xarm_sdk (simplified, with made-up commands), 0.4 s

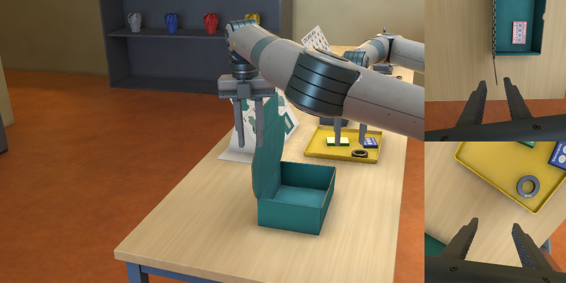R 418 -253 883, 0 0 -100, -91 -42 0, 68. L 611 202 1046, -5 0 -100, -99 -13 5, 35. Base. Camera 282 1271 1511, 35 -86 -38, -93 -35 -5
right.set_servo_cartesian([418.3, -253.2, 883.3, -179.7, 0.0, -65.1])
right.set_gripper_position(449)
left.set_servo_cartesian([611.4, 201.8, 1046.0, 177.0, 0.5, -82.3])
left.set_gripper_position(229)
base.move(0.0, 0.0, 0.0)

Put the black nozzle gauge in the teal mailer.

right.set_servo_cartesian([394.0, -342.7, 848.4, -179.8, 0.0, -59.0])
left.set_servo_cartesian([610.9, 201.3, 1046.5, 177.0, 0.6, -82.3])
base.move(0.0, 0.1, 0.0)
